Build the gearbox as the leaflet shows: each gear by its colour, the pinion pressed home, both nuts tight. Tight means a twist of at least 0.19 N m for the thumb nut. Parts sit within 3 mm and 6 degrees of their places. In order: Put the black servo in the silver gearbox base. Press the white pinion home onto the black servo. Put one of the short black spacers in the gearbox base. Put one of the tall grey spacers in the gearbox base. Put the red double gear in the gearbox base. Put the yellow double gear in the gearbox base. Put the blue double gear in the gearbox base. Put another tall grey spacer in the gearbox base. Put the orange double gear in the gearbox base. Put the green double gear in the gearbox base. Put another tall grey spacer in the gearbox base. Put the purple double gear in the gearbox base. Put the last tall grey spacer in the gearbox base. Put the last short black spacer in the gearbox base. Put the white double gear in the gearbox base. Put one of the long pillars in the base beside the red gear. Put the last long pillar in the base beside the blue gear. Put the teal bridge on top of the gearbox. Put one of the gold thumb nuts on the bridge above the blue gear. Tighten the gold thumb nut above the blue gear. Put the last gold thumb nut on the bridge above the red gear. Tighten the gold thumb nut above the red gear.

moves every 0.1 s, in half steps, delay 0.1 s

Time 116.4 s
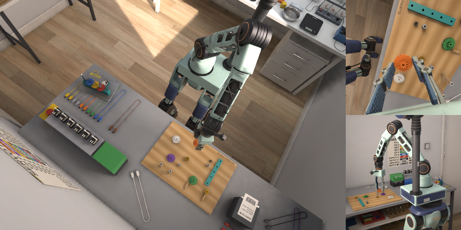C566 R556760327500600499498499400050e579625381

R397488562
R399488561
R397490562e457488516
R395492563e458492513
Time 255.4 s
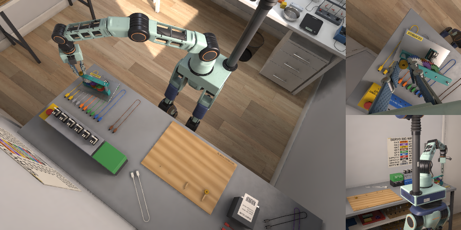C566 R393756422500600500598500520024e478667421

R499502498500616500500
R499502498500614500500
R499500498500616500500
R499500498500616500500
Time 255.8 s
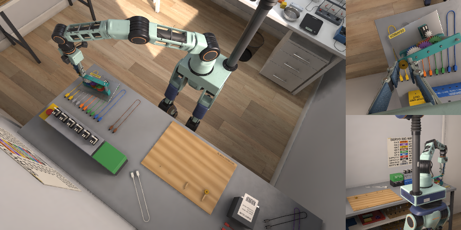C566 R393756422500600499578500437024e479667418

R499500498500616500500
R497500500500618500500
R497500500500616500500
R497502500500616500500
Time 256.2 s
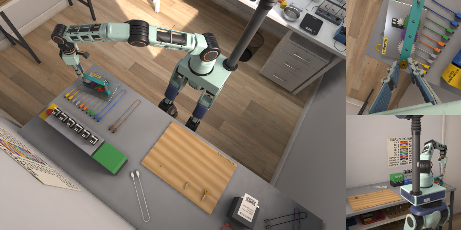C566 R393756422500600500501500400024e479669416

R498502501500618500500e502512482
R498502501501616502500
R498502501501616502500
R498502501500616500500
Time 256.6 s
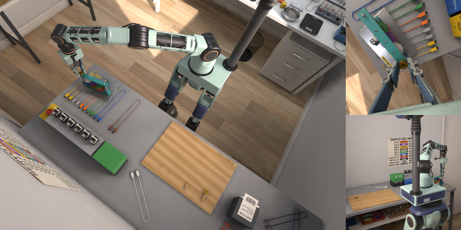C566 R392756422499600500423499437024e478671412

R498502501500616500500
R500502503500616500500
R500502503500616500500
R500502503502618499500
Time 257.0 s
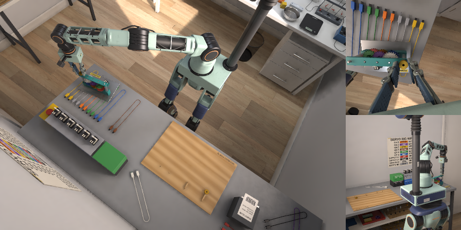C566 R392756422499600500402499519024e479672410

R500500503502616499500
R501500502502616499500
R501500502500608500500
R501500502500566500500e501510487
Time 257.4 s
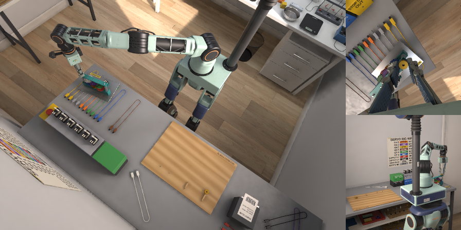C566 R392756422500600500452500588024e478674409

R501500502502524499500
hold
hold
R501500502500500500515
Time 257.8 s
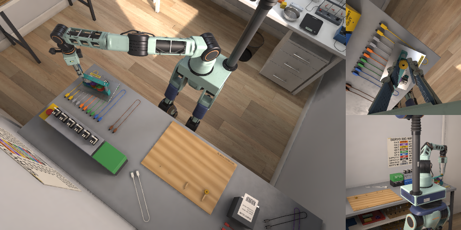C566 R393756422500600500471500596024e478676407

R501500502500500500507
hold
hold
R499500498500490500500
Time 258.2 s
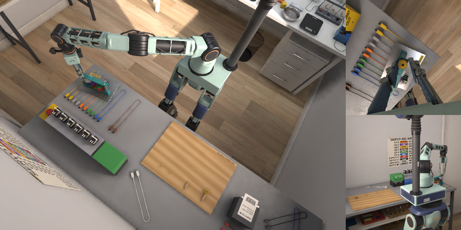C566 R393756423500600500471500596031e478675407

R499500498500450500500
R500500500500408500500
R500500500500388500500
R502500499500384500500
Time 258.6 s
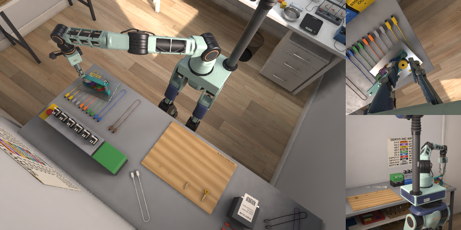C566 R392756423500600501430500572031e478675408

R500500500500384500500
R500500500500384500500
R500498500500384500500
R500500500500382500500
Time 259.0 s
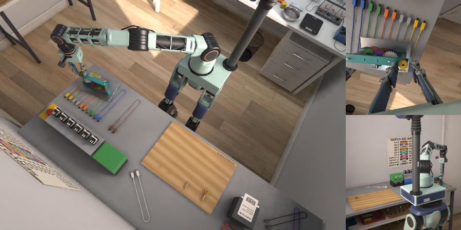C566 R392756422500600501400500492031e478672410

R500500500500384500500
R500500500500384500500
R500500500500384500500e500494507
R500500500500384500500
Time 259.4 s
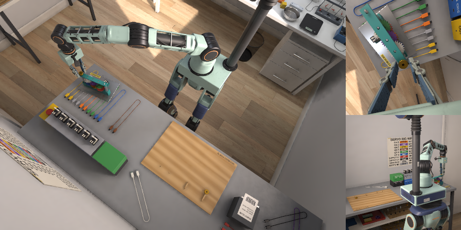C566 R392756422499600500444499417031e479670413

R500500500500384500500
R501500502500384500500
R500500500500386500500
R500500500500384500500
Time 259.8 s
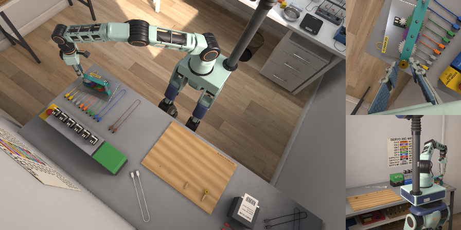C566 R393756422499600499528499404031e479668415

R500500500500382500500
R500500500502384499500e499500508
R500500500502384499500
R502500499500382500500
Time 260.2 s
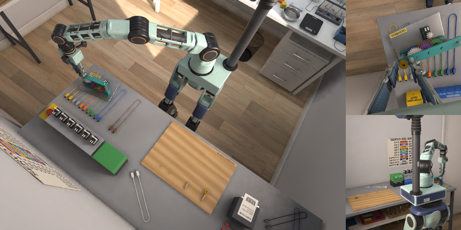C566 R393756422500600500592500461031e478667419

R498500501498384501500
R500498500500384500500
R500500500500384500500
R500500500500384500500
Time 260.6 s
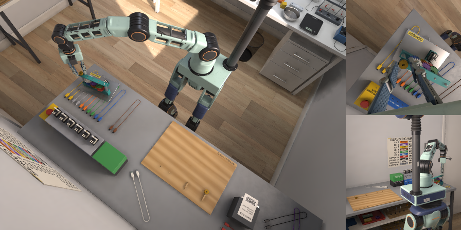C566 R393756422501600500588499547031e478667422

R500500500500384500500
R500500500500392500486
R500500500500432500500
hold
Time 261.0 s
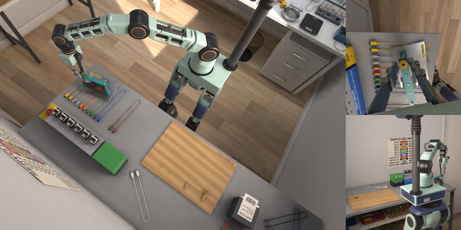C566 R393756422501600501526499597029e478666426

R500500500500498500500
R500500500
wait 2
R500500500500550500504e502502486
R500500500500598500500
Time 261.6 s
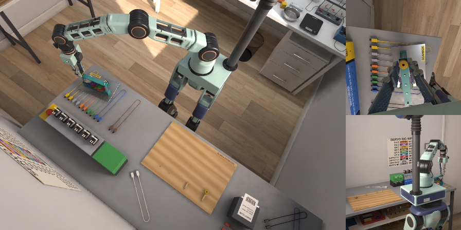C566 R393756422500600501522499597024e478666426

R500500500500614500500
R500500500500616500500
R500502500500614500500
R500502500500616500500
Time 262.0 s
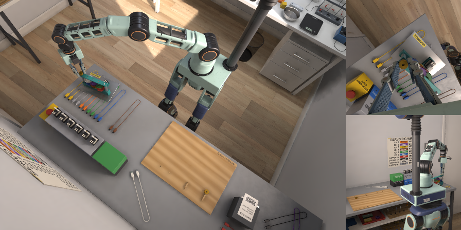C566 R393756422501600500586500551024e478667422

R500502500500616500500
R500502500502616499500
R500502500502618499500
R500502500500616500500
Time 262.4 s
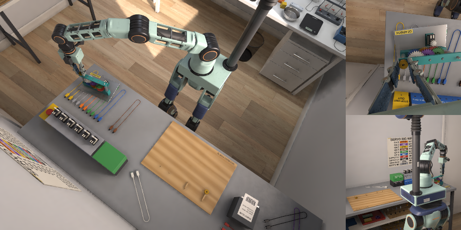C566 R393756422500600499594500466024e478667419

R500502500500616500500
R500502500500616500500
R498500501500616500500e500510480
R498500501500616500500
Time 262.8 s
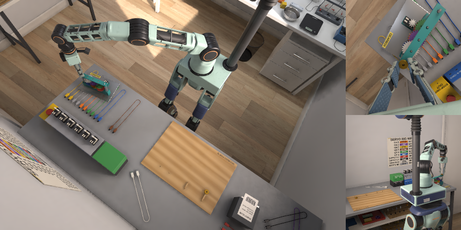C566 R393756422500600499533499406024e479668416

R498500501500616500500
R498500501500616500500
R498500501500616500500
R498500501500616500500
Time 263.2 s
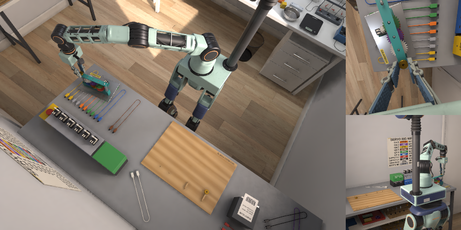C566 R392756422500600499448499415024e478670413

R498500501502616499500
R498500501502616499500
R498502501501616502500
R498502501501616502500
